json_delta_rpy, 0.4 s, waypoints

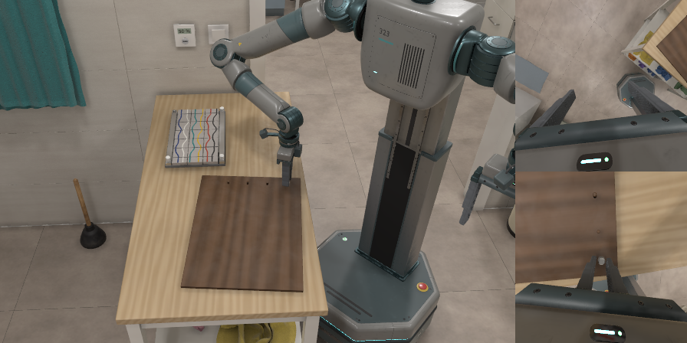R 308 -247 37, -1 0 -100, -90 -44 1, 24. L 539 488 477, 0 0 -100, 0 -100 0, 128. Base. Camera 1397 626 1262, -56 -52 -65, -68 73 0

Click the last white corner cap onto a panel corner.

{"right": {"position": {"x": -1.1, "y": 0.4, "z": -9.2}, "rotation": {"roll": 0.1, "pitch": -0.1, "yaw": 0.0}}, "left": {"position": {"x": -0.1, "y": 0.2, "z": 0.0}, "rotation": {"roll": 0.0, "pitch": -0.1, "yaw": 0.0}}, "base": {"forward": -0.2, "left": -0.1, "turn_left": 0.0}}
